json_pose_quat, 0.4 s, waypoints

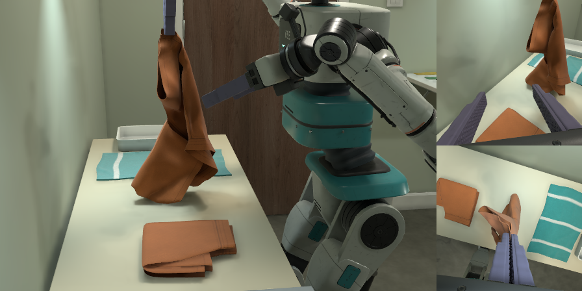R 448 28 1202, 4 0 -100, 13 -99 0, 2. L 359 333 1106, 62 -62 -47, -71 -71 0, 81. Base. Camera 512 1385 1344, -13 -94 -30, -99 13 0
{"right": {"position": [0.448, 0.028, 1.202], "rotation": [0.000, 0.998, 0.065, 0.022], "gripper": 0.002}, "left": {"position": [0.359, 0.333, 1.106], "rotation": [0.197, 0.792, -0.329, 0.474], "gripper": 0.081}, "base": [0.000, 0.000, 0.000]}

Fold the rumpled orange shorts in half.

{"right": {"position": [0.453, 0.021, 1.226], "rotation": [0.000, 0.997, -0.071, 0.030], "gripper": 0.001}}
